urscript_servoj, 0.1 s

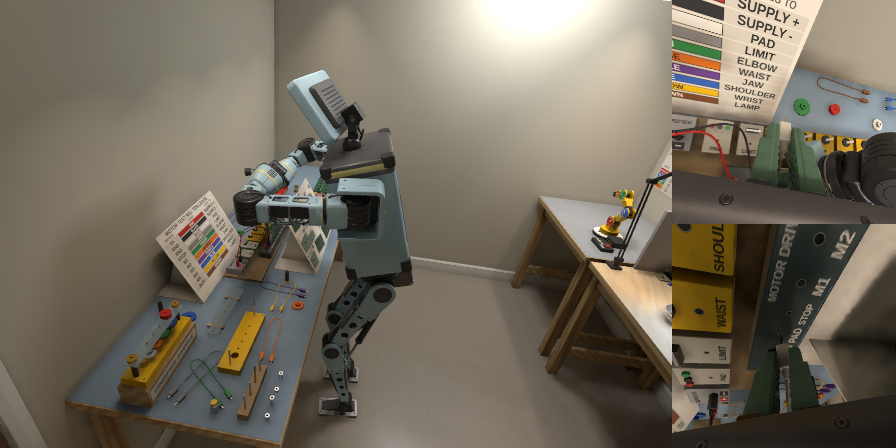R joints 95 47 -108 102 108 -50 -71, 401 -148 82, -21 49 -85, -92 -39 0, 11. L joints 103 6 -89 104 48 -81 -86, 473 -106 272, 57 -26 -78, -17 -97 19, 11. Torso joints 475. Base. Camera 53 1299 995, 3 -87 -49, -99 -8 8
servoj([1.6544, 0.8128, -1.8842, 1.7749, 1.8924, -0.8776, -1.2423]) # right
rq_move(230) # right
servoj([1.7916, 0.1018, -1.5533, 1.8218, 0.8461, -1.4215, -1.4948]) # left
rq_move(229) # left
set_torso([0.475])
set_base([0.000, 0.000, 0.0000])

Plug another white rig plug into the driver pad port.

servoj([1.6410, 0.8043, -1.8831, 1.7590, 1.8895, -0.8714, -1.2509]) # right
rq_move(255) # right
servoj([1.7914, 0.1022, -1.5531, 1.8200, 0.8466, -1.4199, -1.4966]) # left
rq_move(255) # left
set_base([0.000, 0.000, 0.0002])
